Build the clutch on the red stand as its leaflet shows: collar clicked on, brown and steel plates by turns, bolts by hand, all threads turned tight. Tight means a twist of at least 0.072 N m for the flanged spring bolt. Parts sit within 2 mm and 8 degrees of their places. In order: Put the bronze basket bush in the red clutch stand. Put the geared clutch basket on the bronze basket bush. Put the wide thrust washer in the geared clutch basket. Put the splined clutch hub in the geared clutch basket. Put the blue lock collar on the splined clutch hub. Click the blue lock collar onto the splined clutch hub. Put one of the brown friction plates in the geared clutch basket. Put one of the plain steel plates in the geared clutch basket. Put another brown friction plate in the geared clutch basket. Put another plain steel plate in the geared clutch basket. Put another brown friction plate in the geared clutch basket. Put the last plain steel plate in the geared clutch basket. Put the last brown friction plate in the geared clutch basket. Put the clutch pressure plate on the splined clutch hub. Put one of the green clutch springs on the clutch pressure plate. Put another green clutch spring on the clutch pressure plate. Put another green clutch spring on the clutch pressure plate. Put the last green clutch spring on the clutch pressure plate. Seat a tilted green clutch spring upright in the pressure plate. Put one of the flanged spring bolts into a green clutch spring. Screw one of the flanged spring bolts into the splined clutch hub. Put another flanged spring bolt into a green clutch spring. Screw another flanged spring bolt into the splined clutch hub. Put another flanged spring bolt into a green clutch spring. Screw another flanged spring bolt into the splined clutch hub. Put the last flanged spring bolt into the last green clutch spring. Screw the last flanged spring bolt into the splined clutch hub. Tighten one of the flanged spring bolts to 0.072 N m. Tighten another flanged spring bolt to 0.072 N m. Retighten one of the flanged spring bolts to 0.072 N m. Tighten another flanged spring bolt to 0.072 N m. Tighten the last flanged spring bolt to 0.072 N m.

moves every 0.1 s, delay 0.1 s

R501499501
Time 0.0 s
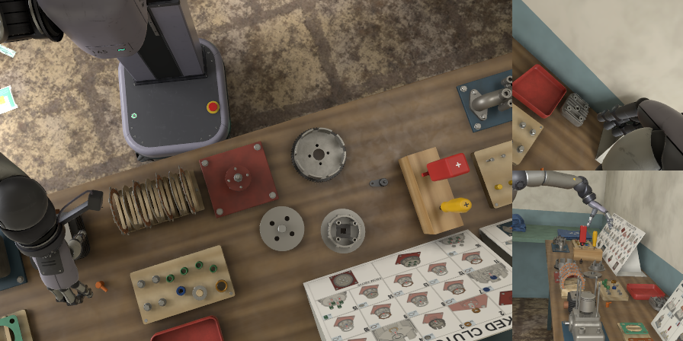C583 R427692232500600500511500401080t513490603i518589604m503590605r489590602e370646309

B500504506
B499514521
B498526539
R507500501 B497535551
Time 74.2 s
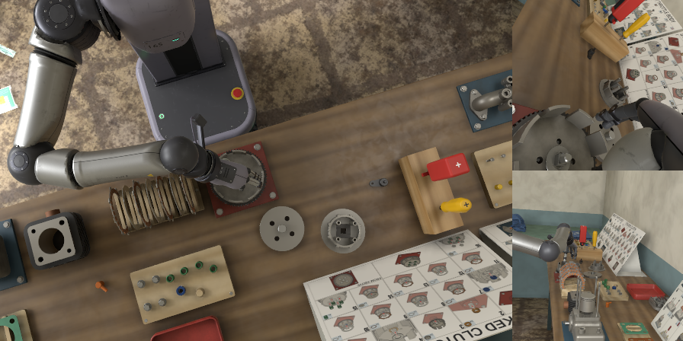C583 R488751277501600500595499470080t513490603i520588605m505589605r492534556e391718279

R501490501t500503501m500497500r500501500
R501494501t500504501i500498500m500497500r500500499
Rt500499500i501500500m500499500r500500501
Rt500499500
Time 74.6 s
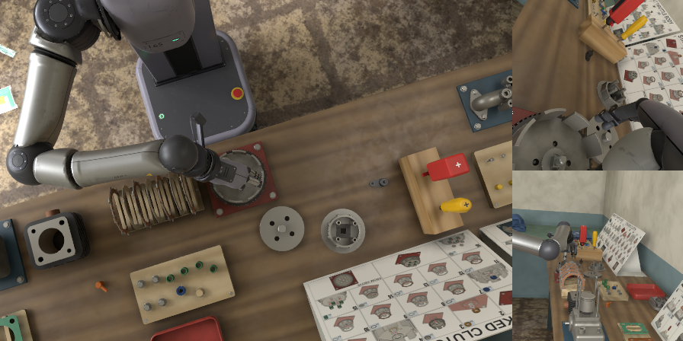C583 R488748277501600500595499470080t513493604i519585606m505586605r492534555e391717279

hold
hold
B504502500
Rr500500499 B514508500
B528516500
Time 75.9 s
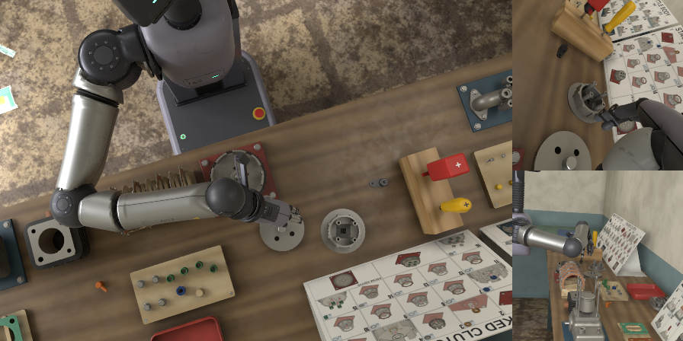C583 R509749258501600500595499470080t513492604i520586605m505586605r492534555e412717260

hold
hold
hold
hold
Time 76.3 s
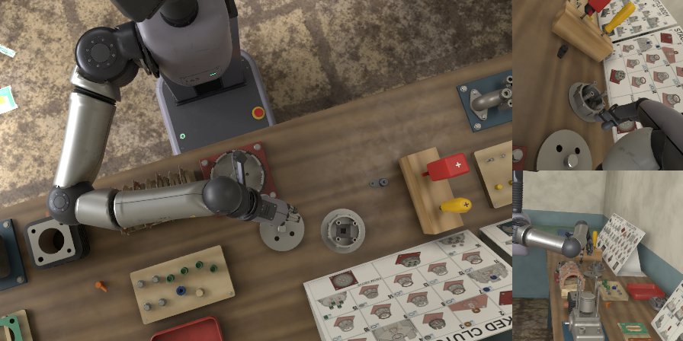C583 R508748258501600500595499470080t513492604i520586605m505586605r492534555e411717260

R520503495500496500500t500497499i500503499m500504500
R539507489500491500500
R555507484500488501500e552504493
R559506483500487501500e557504496
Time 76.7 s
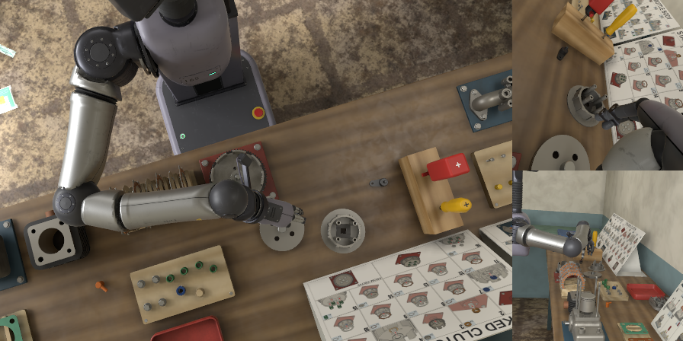C583 R513749256501600500597499474080t513490604i520588605m505589605r492534555e417717259

R559506484499487500500e559504500
R557510485499487500500e560503504
R554518485499488500500e557507509
R549525486499490500500
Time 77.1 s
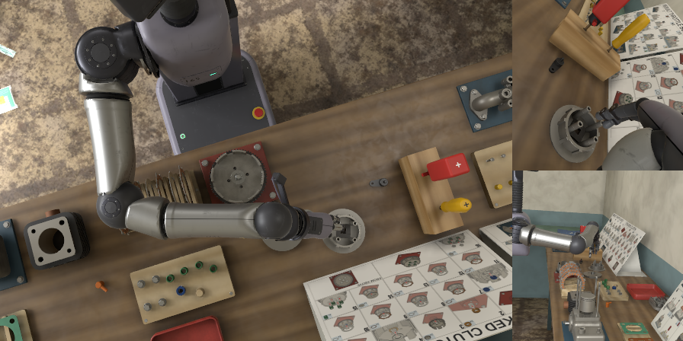C583 R533752251500600501599500489080t513489603i520589604m505590605r492534555e437718259

R533521491499493500500
R517512496
hold
R501500501500500499500
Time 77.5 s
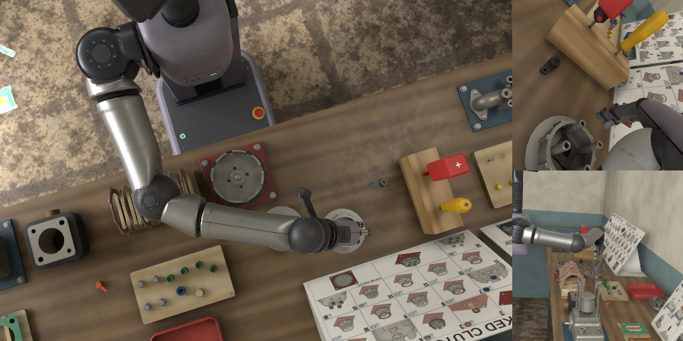C583 R546759247499600500600501499080t513489603i520589604m505590605r492534555e451720262

hold
R500499501
hold
hold
hold
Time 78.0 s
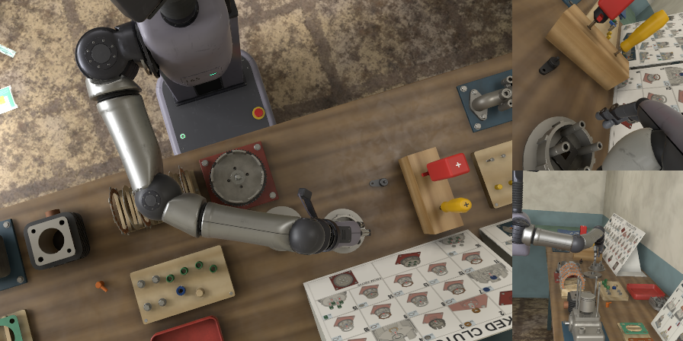C583 R546759247500600500600500499080t513489603i520589604m505590605r492534555e451721263

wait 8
R508508498500502500500
R516517496500503500500
R516526496
R511528497
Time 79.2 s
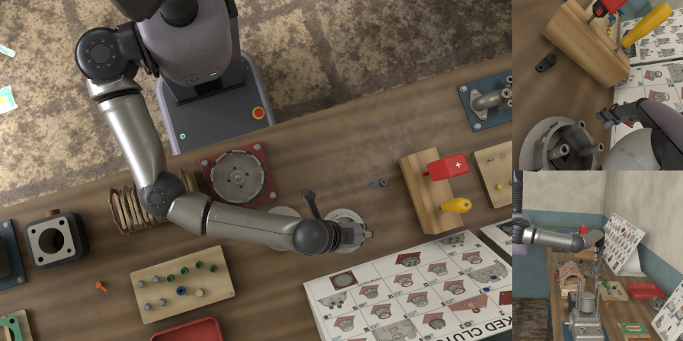C583 R549763246500600501600500497080t513489603i520589604m505590605r492534555e454721264

R504524499499501500500
R501518500e502511504
R500511501
hold
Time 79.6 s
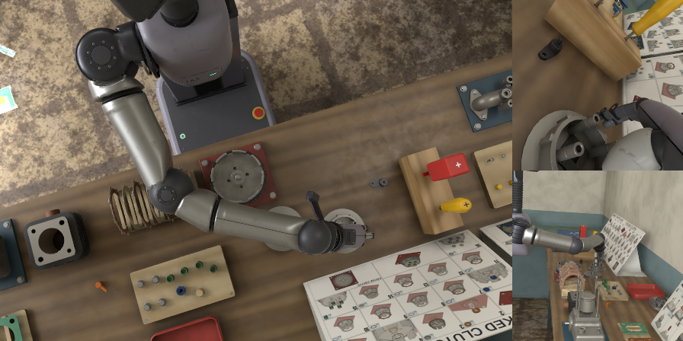C583 R551771245500600500600500496080t513489603i520589604m505590605r492534555e457725266

hold
Rt500509501i499494501m500496500
Ri499487501m500488500
Rt500509501m500488500
Ri500501500m500494500
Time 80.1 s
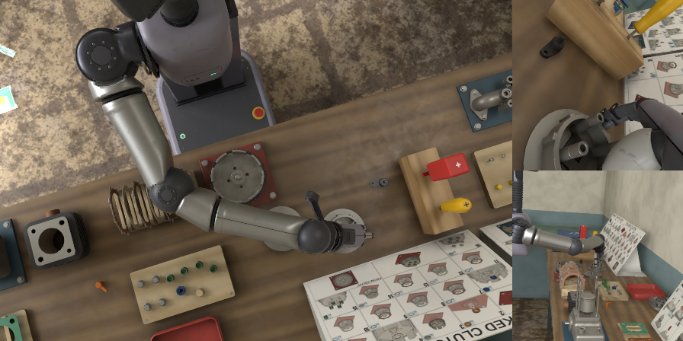C583 R551772245500600500600500496076t513496604i520583606m505585605r492534555e457726266

Rt500515502i500498501m500499500
Rt501527501i499491502m500493501r500500498
Rt501537498i499483502m500486500
Rt502534498m500484500r500500497
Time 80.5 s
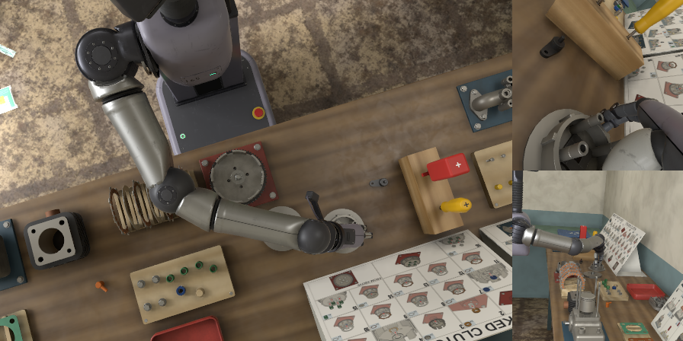C583 R551772245500600500600500496072t513498605i520583606m505583605r492534555e457726266

Ri499481501m500483499
Rt502533497i499482501r500500498
Rr500500498
Rr500500498
hold
R500492501r500500498e499500498
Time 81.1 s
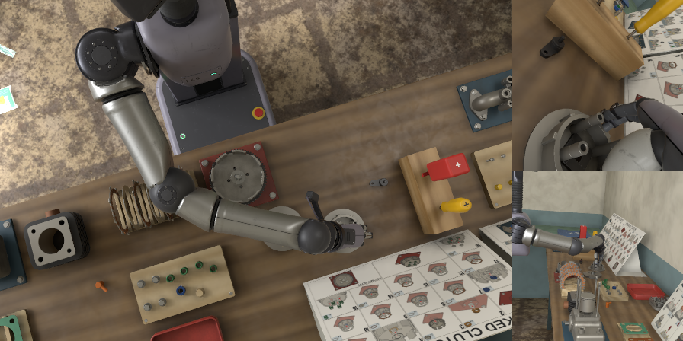C583 R551772245500600500600500496070t513499605i520582606m505582606r492534550e457726266

R500478501e499493496
R500461500e499485495
R500448500r500501499e500478496
R500442501
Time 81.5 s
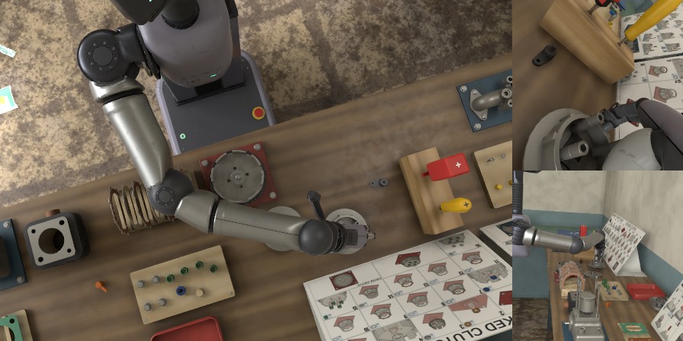C583 R551764245500600500600500496070t513499605i520582606m505582606r492534549e457724265

R500440502
R500450502
R500469502r500501499
hold
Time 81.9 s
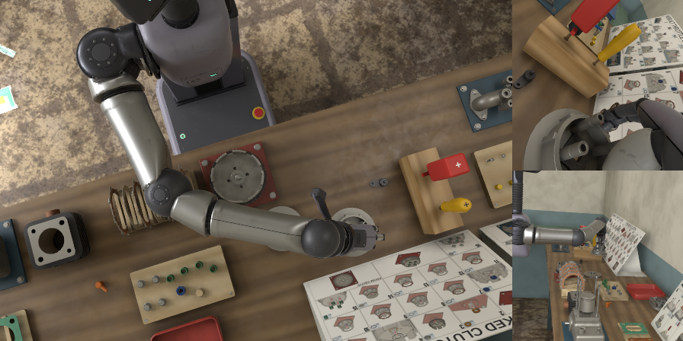C583 R551746245500600500600500496070t513499605i520582606m505582606r492535548e457714264

R500496501
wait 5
R499499501
hold
hold
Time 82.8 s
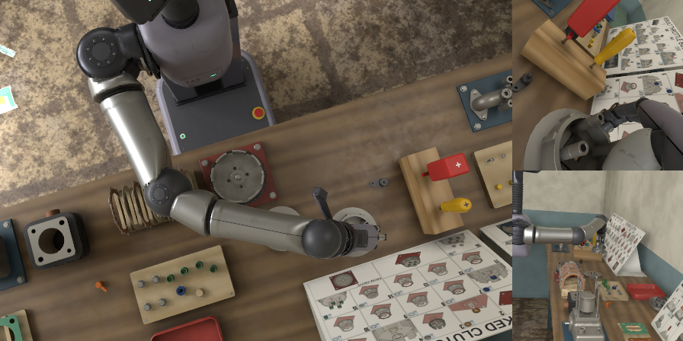C583 R551744245500600500600500496070t513499605i520582606m505582606r492536547e458712264

hold
R500498502 B499499500
B492495500
B479488500
B465480500
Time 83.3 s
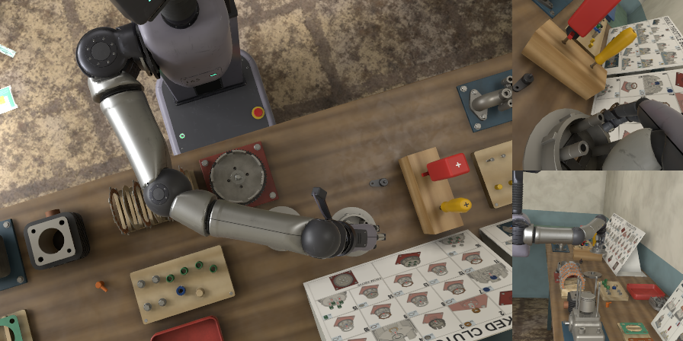C583 R551745246500600500600500496070t513499605i520582606m505582606r492536547e456712265

B458476500
B457475500
B464479500
B476486500
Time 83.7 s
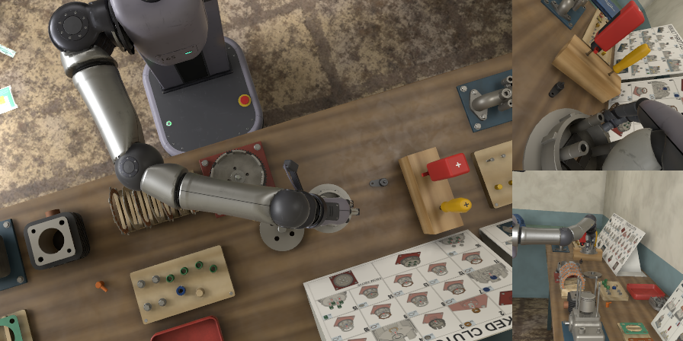C583 R536743260500600499600500496070t513499605i520582606m505582606r492536547e442712278

B490494500
hold
hold
hold
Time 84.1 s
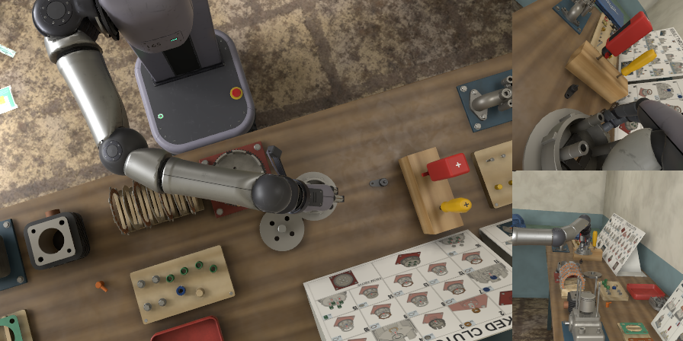C583 R530744265500600500600500496070t513499605i520582606m505582606r492536547e437712283

hold
hold
hold
R497499502500499500500
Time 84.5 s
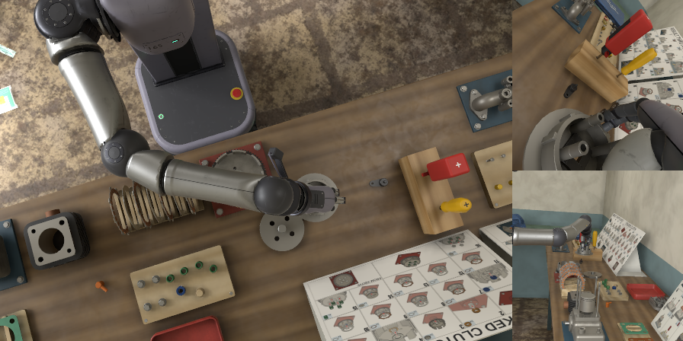C583 R531744264500600500600500496070t513499605i520582606m505582606r492536547e437712283

R479501507500495500500
R459502514500491500500
R444504518500488500500e442515485
R438504520500486500500
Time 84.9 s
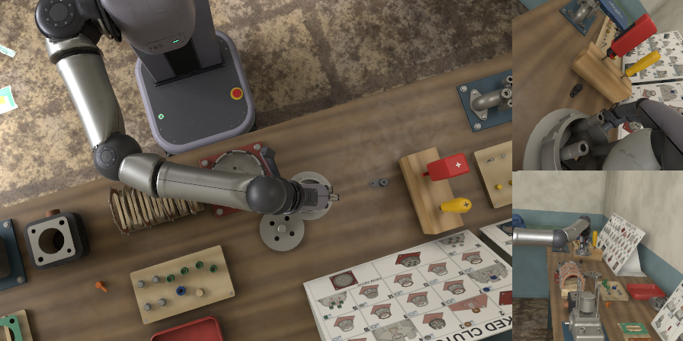C583 R525745266500600500600500501070t513499605i520582606m505582606r492536547e431714280

R438504521500485500500
R438504521500485501500
R438505521500485501500e443512502
R441505519500486501500e446513506
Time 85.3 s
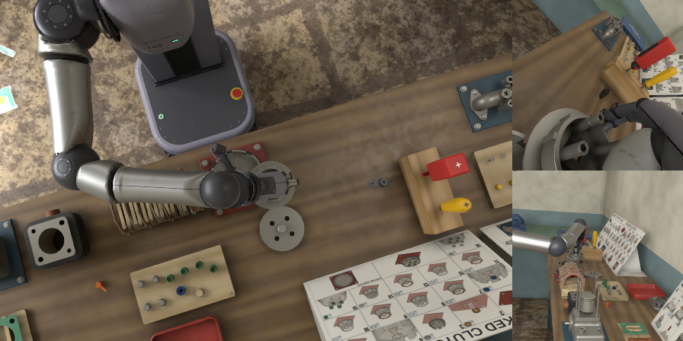C583 R504746272500600499598500517070t513499605i520582606m505582606r492536547e410718277

R458504514501490501500e462511506
Re482502503
hold
R500499502500499500500
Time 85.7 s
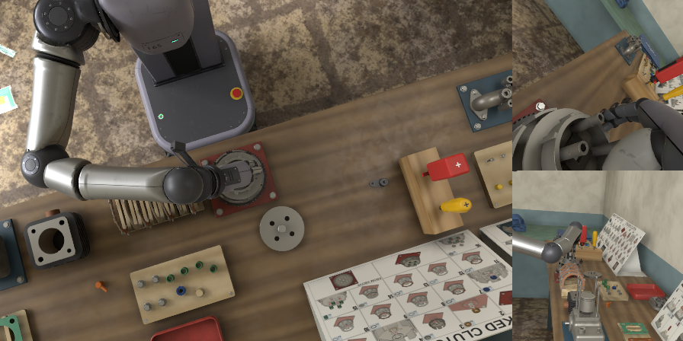C583 R488748276500600500596500529070t513499605i520582606m505582606r492536547e396721278

hold
R500499501500500500500
R500502501
R501507500499501500500
